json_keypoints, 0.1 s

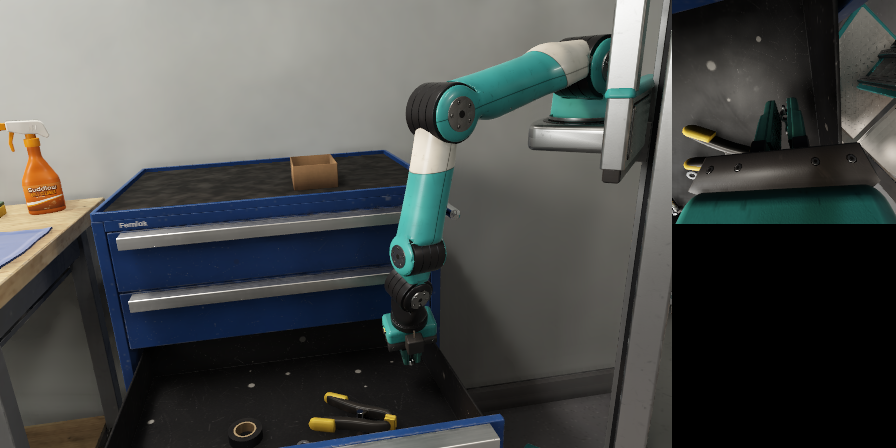R 451 194 79, 16 -32 -93, -73 -67 10, 12. Camera 25 980 639, 58 -76 -30, -81 -59 -5
{"arm": {"points": [431.8, 232.5, 191.4, 462.7, 205.1, 77.6, 439.7, 183.9, 80.8]}}

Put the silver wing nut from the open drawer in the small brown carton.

{"arm": {"points": [431.0, 235.8, 202.3, 460.1, 206.6, 88.8, 440.4, 188.4, 91.6]}}
